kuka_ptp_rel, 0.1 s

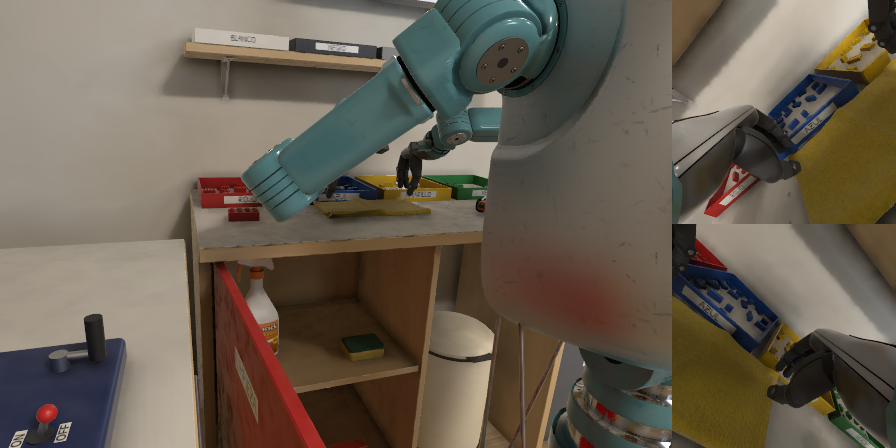R joints 86 9 -89 88 21 -80 85, 627 17 815, 26 -1 -97, 97 -1 26, 24, tips 15 27 125, 21 66 125, 4 66 125. L joints 50 39 -39 108 18 -70 44, 627 229 814, 26 0 -97, -97 1 -26, 23, tips 15 -28 125, 21 -66 125, 4 -66 125. Torso joints 192. Camera -318 554 1013, 90 -34 -27, -34 -94 5

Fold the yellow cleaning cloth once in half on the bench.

L: PTP_REL {A1 0.33, A2 0.62, A3 0.18, A4 0.12, A5 1.80, A6 0.20, A7 -1.13}
L: GRIP(32.5)
L: SET_thumb({thumb_x -0.1, thumb_y 3.8, thumb_z 0.0})
L: SET_index({index_x 0.5, index_y -3.5, index_z 0.0})
L: SET_middle({middle_x 0.0, middle_y -3.4, middle_z 0.0})
